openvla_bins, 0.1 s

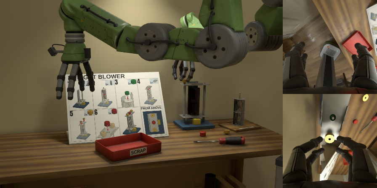R 187 -76 1612, -13 98 12, 41 16 -90, 36, tips 18 -26 146, 18 26 147, -18 24 146, -18 -24 147. L -202 -9 1089, 0 98 18, 30 -17 94, 126, tips 18 74 147, 18 -74 147, -18 -74 147, -18 74 147. Base. Camera 1298, 0 -98 -18

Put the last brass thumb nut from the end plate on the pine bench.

128 127 131 128 170 136 71 128 128 128 128 128 128 128 128 128 128 127 128 128 128 128 128 128 128 255 128 128 128 128 128 128 128 128 128 128 128 128 128 128 128
